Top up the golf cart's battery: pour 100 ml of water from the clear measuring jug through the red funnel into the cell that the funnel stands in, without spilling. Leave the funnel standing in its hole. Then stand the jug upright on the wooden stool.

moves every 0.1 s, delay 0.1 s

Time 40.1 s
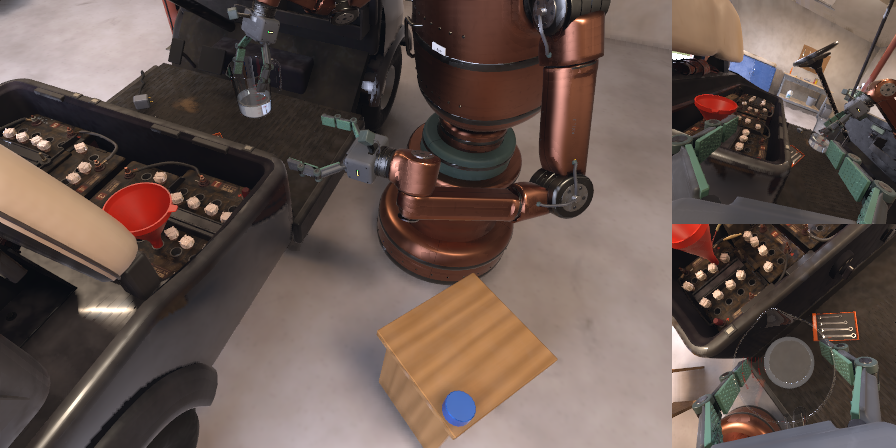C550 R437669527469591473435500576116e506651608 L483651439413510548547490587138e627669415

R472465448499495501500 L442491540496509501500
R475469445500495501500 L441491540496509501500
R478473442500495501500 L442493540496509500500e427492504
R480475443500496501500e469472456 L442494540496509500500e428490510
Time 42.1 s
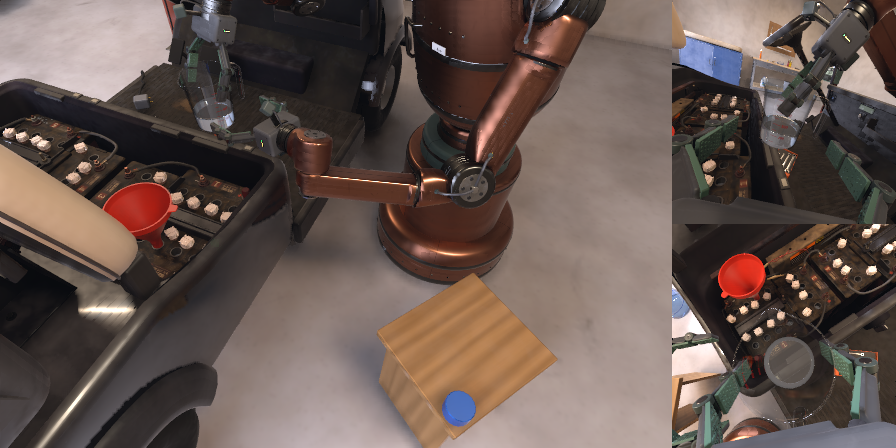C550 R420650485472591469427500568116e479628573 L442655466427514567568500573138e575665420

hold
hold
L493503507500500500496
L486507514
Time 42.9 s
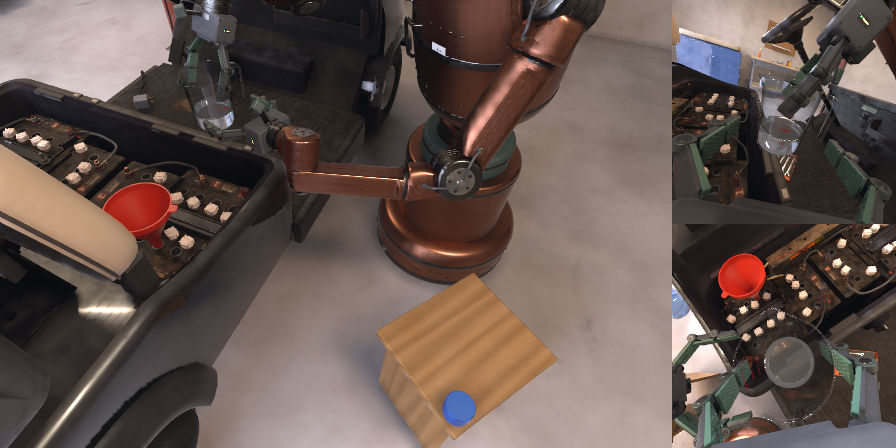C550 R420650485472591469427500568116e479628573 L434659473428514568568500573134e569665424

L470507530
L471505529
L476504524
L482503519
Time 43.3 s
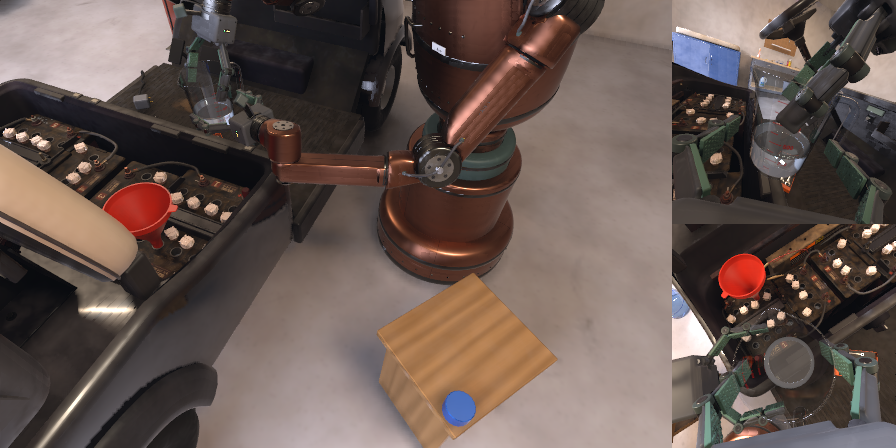C550 R420650485472591469427500568116e479628573 L424661483428514568568500573134e559662432

L490502511
L495500505
hold
hold
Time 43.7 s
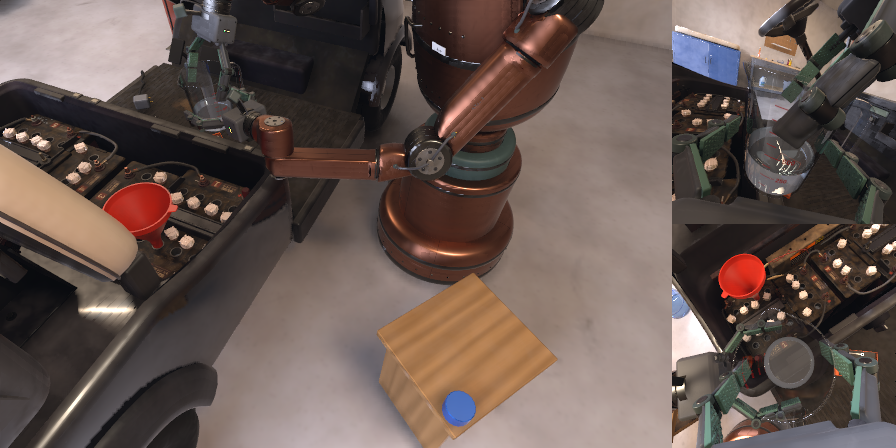C550 R420650485472591469427500568116e479628573 L420662487428514567568500573134e555660436

hold
L501499500500500500466
hold
hold
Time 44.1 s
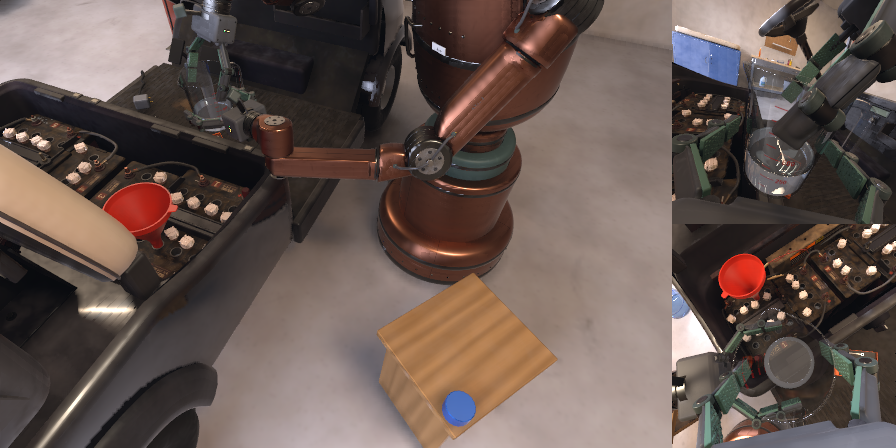C550 R420650485472591469427500568116e479628573 L420662487427514567568500573132e555660436

hold
hold
hold
hold
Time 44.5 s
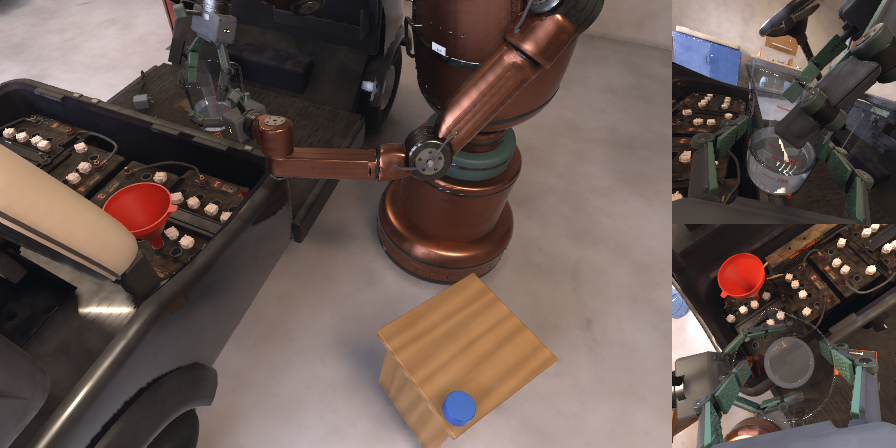C550 R420650486472591470427500568116e478628573 L420662487427514567568500573115e555660436

hold
hold
hold
hold
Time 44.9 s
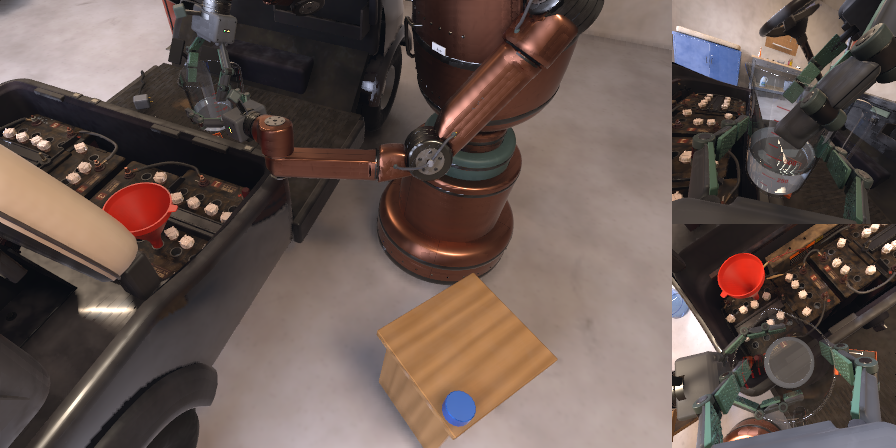C550 R420650486472591470427500568116e478628573 L420662487427514567568500574114e555660436

hold
hold
hold
R500499499499500501521
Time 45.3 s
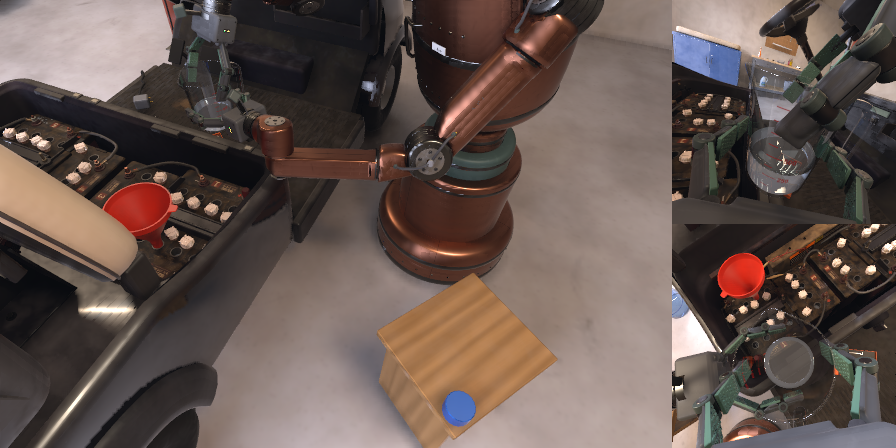C550 R420650486472591470427500568116e478628573 L420662487427514567568500574114e555660436

hold
hold
R501501501
hold
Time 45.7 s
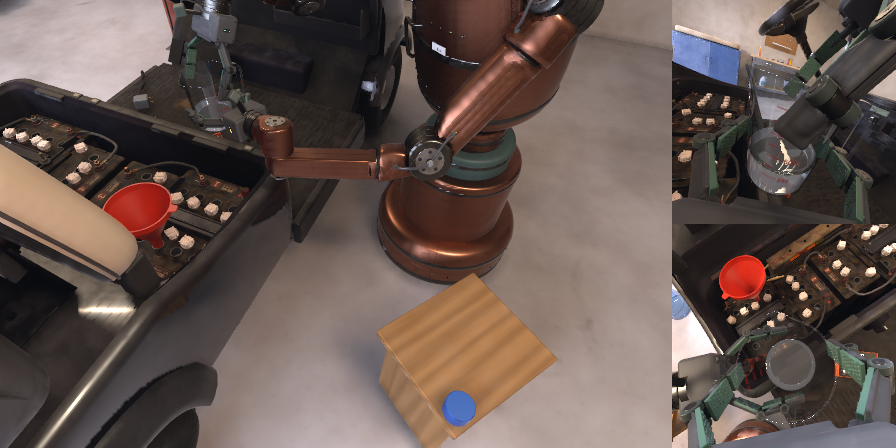C550 R420650485471591469427500568135e479628573 L420662487427514567568500573114e555660436

hold
L500498500
hold
R502494502
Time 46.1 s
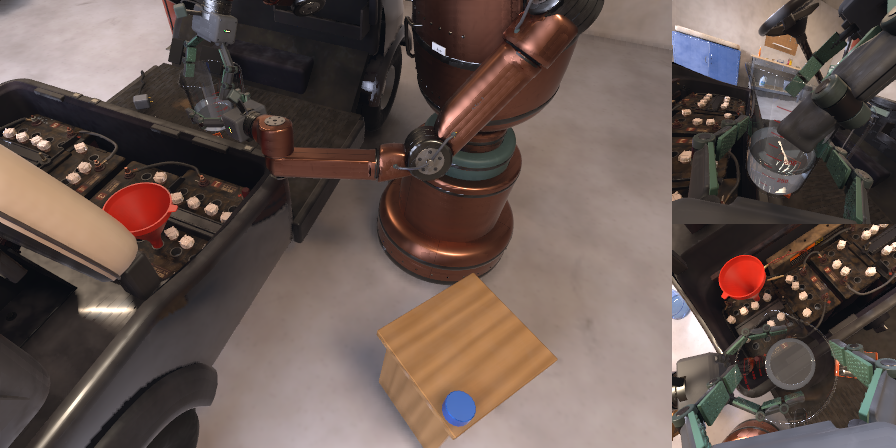C550 R420650485471591469427500568138e479628574 L420662487427514567568500573114e555660436

R505485505
R509472509
R513459513e490477514
R515449515e487468516
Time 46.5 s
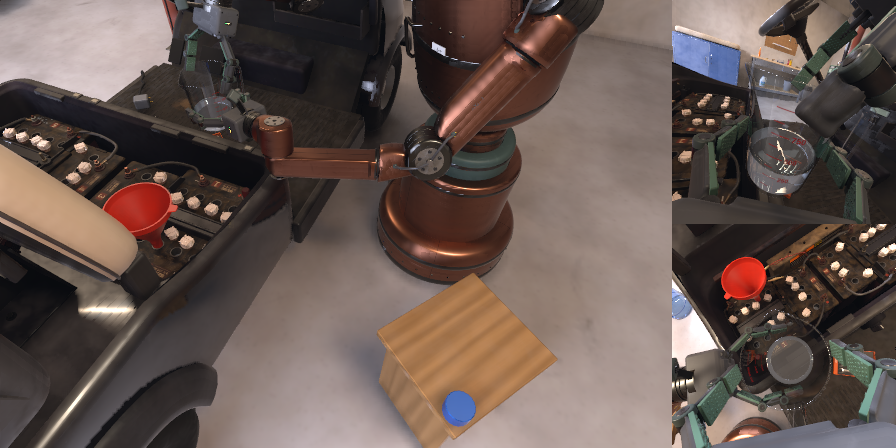C550 R421645487471590469427500568138e478627575 L420662487427514567568500573114e555660436

R515442514e484457518
R513442512e484454515 L498495496500498500500
R510445509e485449514 L493489488500495500500
R507453507e488452513 L485481478502491499500
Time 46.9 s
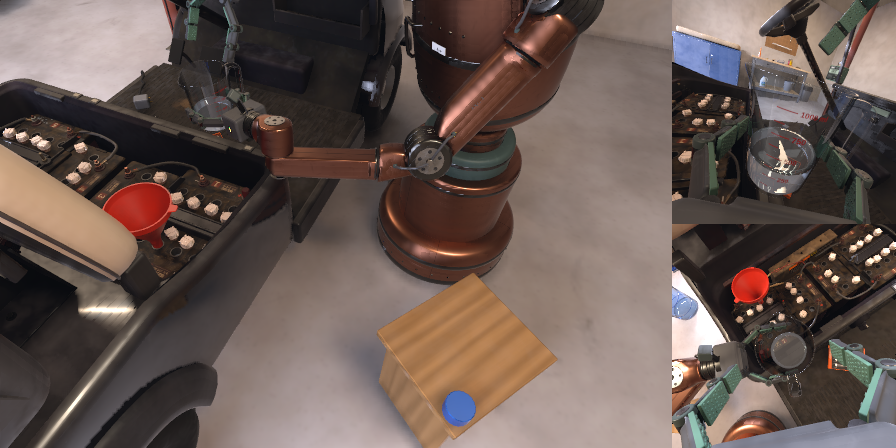C550 R426626492470590469427500568138e473615580 L420662486427514567567500574114e555660436

R505462505e492460509 L478475468504487497500
R503474503e495475505 L475476463509486495500
R502486502 L476484463513488492500
L480492467518491490500
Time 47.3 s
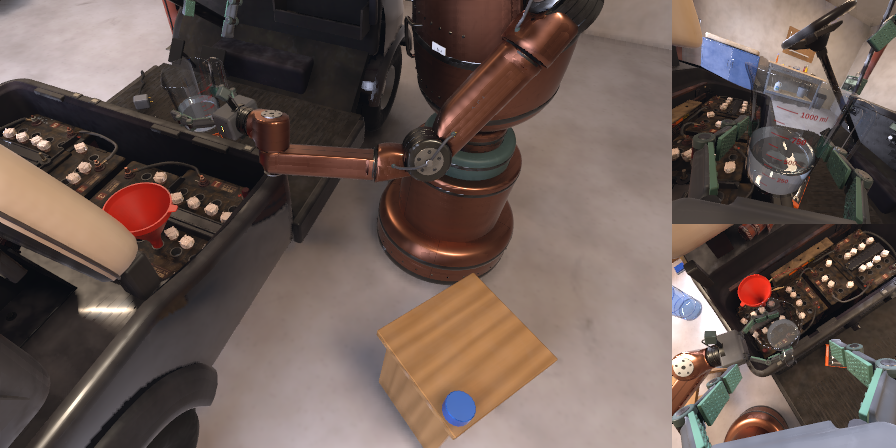C550 R427614494471590469427500568138e470601584 L413655476419513557556493582114e553657433

L482497469520492489500
L483498472521493488500
L484499472520493488500
L484500473520493488500
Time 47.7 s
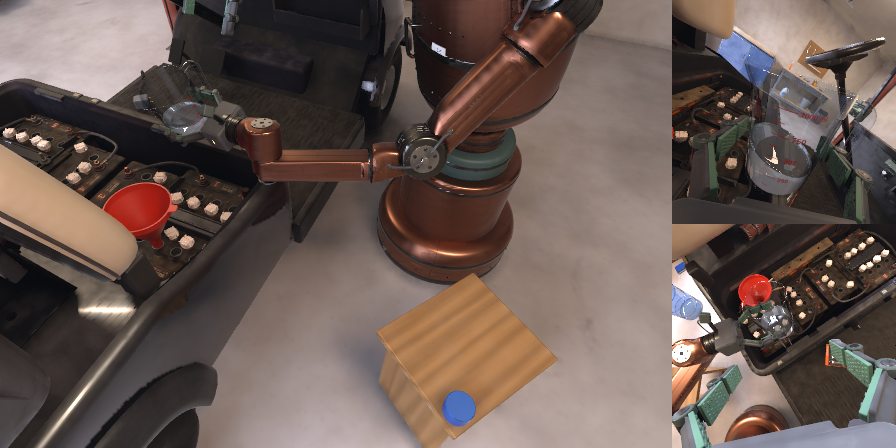C550 R427614494471591469427500568138e470600584 L407654466416511552547467582114e550655432

L484500474520493489500
L486500475519494490500
L487500479516495491500
L490500482513496492500
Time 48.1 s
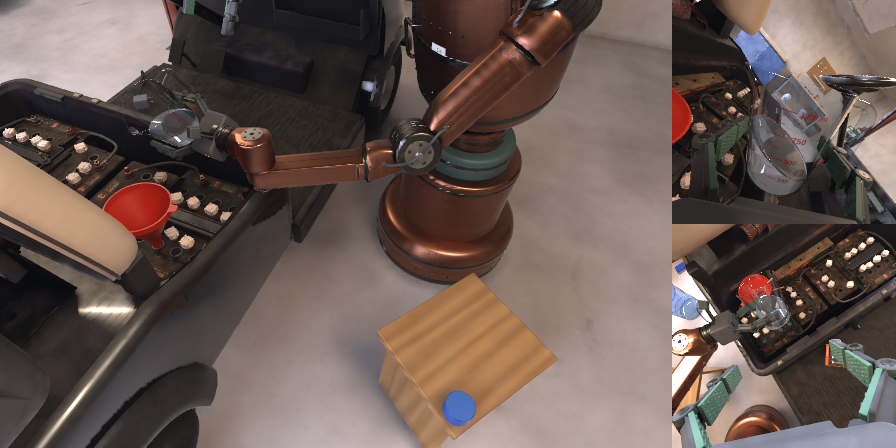C550 R427614494471591469427500568138e470600584 L401654457413510549536443574114e546652433

L493499487509497494500
L496499492506498496500
L498499496
hold
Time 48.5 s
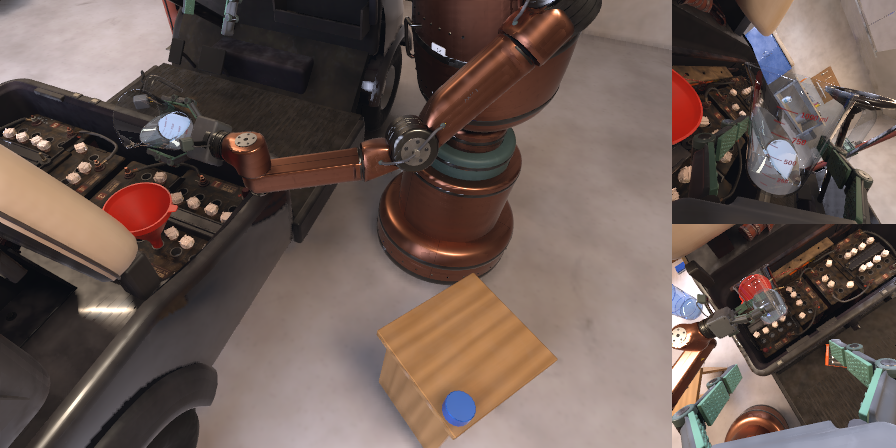C550 R427614494471591469427500568138e470600584 L399655452413511547529433569114e543649432

hold
hold
hold
hold
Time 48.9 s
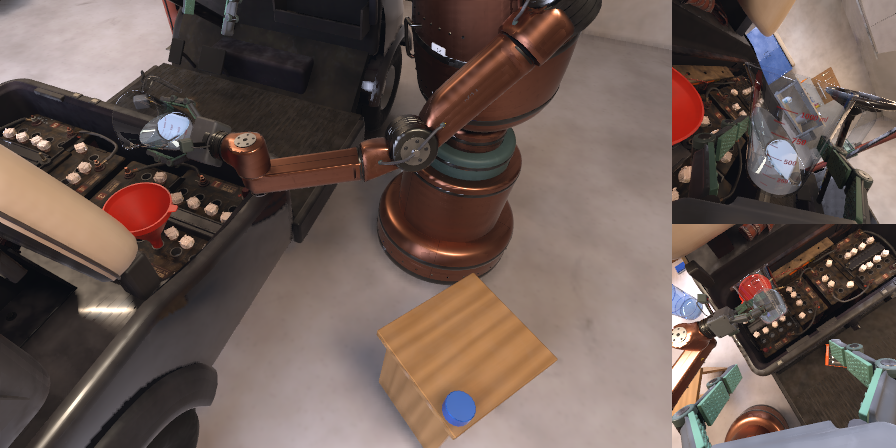C550 R427614494471591469427500568138e470600584 L399655452412511547529433568114e543649432

L500503498505500498500
L498508495511500496500
L496516491516499494500
L495520489517499493500
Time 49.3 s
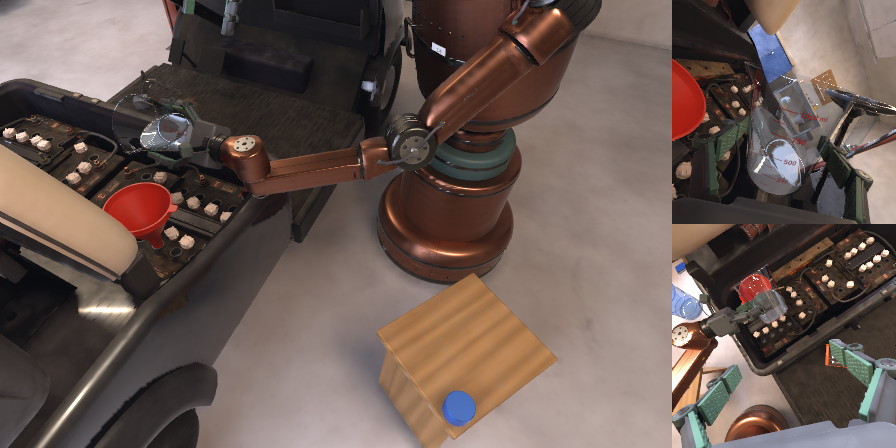C550 R427614494471591469427500568138e470600584 L398657451413510548527428563114e542648432

L496520489515499493500
L497516491514500493500
L497509493512500494500
L498505494511499495500
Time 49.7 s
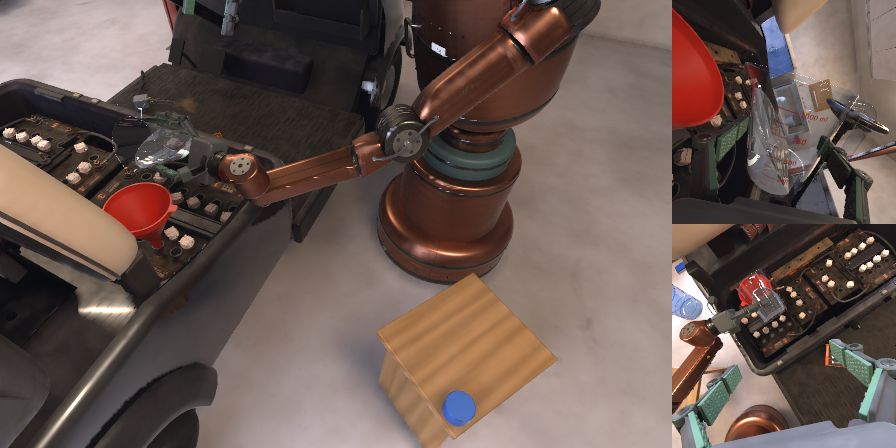C550 R427614494471591469427500568138e470600584 L397663448413507549521415549114e538645435

L498501496509499496500
L499499497507499496500
L500498499506500497500
L500497499
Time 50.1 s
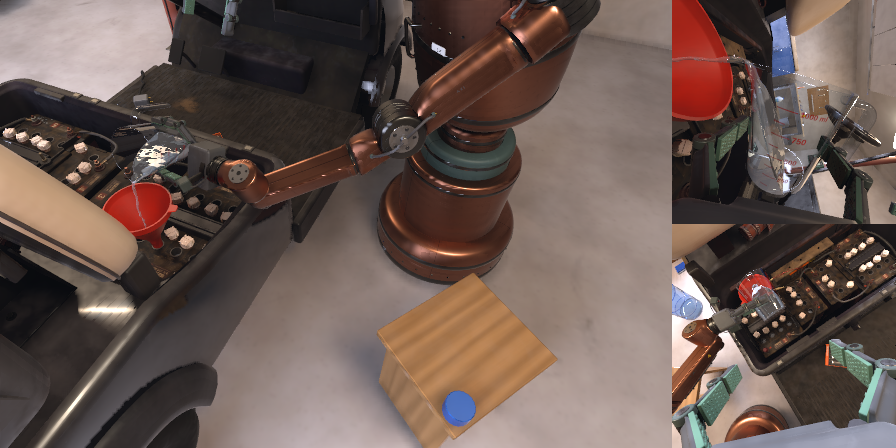C550 R427614494471591469427500568138e470600584 L396665446413506549516410540114e536642436

hold
L500498500501500500500
hold
hold
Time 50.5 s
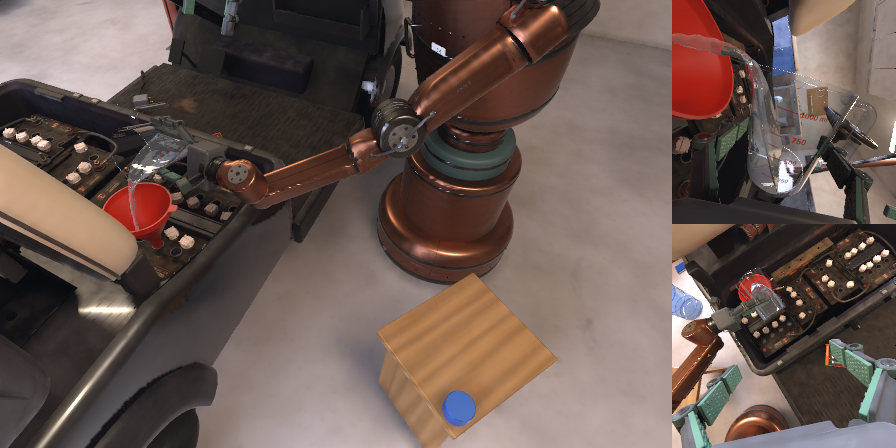C550 R427614494471591469427500568138e470600584 L396664446413506550515408537114e536642436

hold
hold
hold
hold
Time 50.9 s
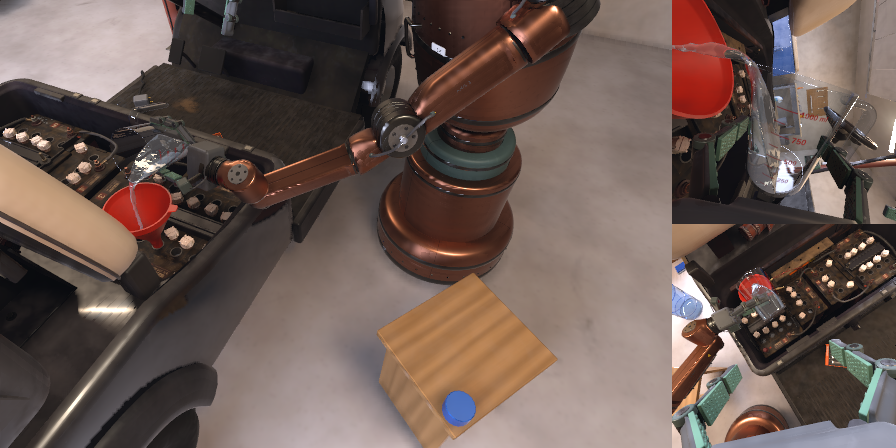C550 R427614494471591469427500568138e470600584 L396664446413506550515408537114e536642436

hold
hold
hold
hold
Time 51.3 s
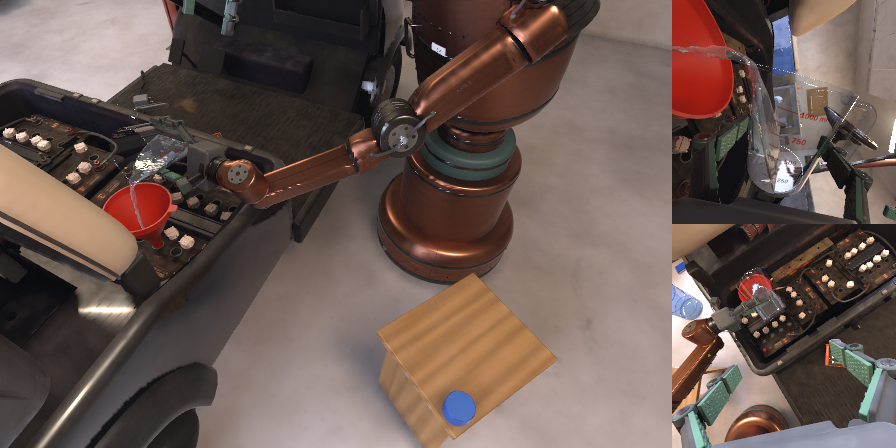C550 R427614494471591469427500568138e470600584 L396664446413506550515408537114e536642436

hold
hold
hold
hold
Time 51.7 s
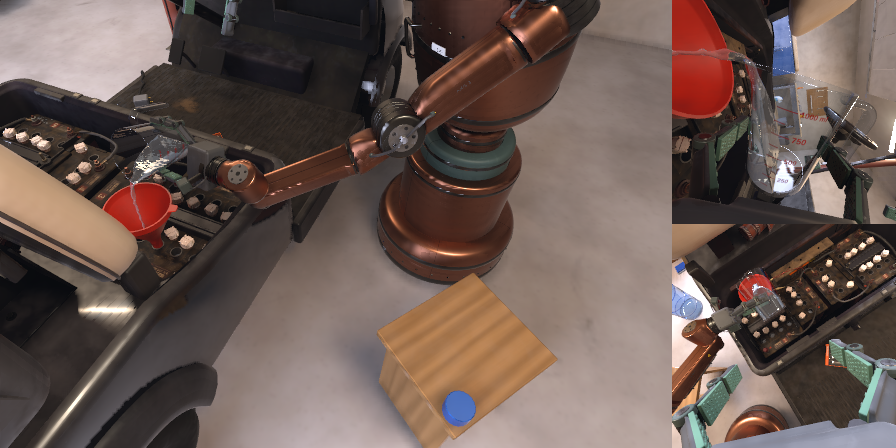C550 R427614494471591469427500568138e470600584 L396664446413506550515408537114e536642436

hold
hold
hold
hold
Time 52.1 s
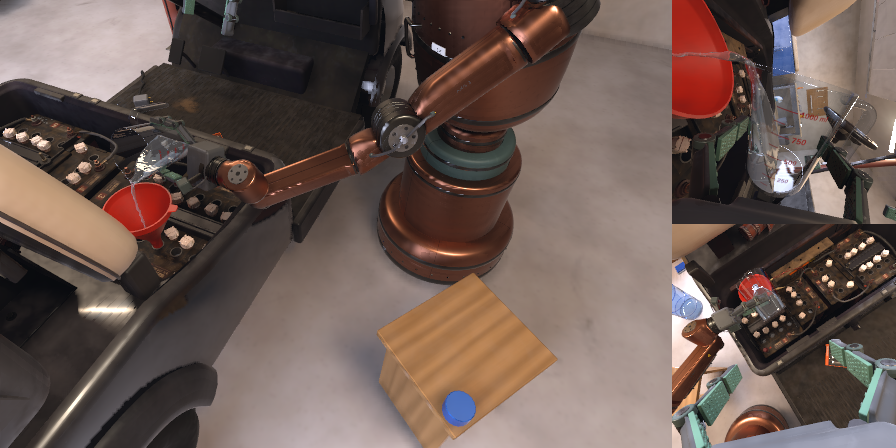C550 R427614494471591469427500568138e470600584 L396664446413506550515408537114e536642436

hold
hold
hold
hold
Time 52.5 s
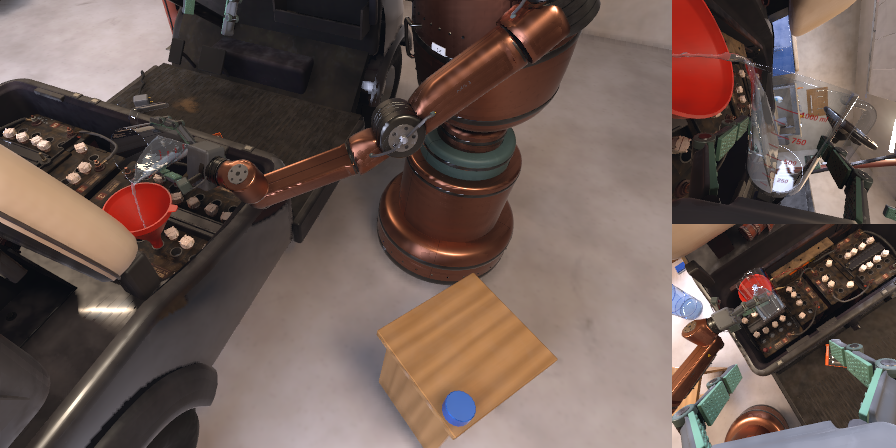C550 R427614494471591469427500568138e470600584 L396664446413506550515408537114e536642436

L501499501498500501500
L501499501494500503500
L502498503490500505500
L503496504486500506500
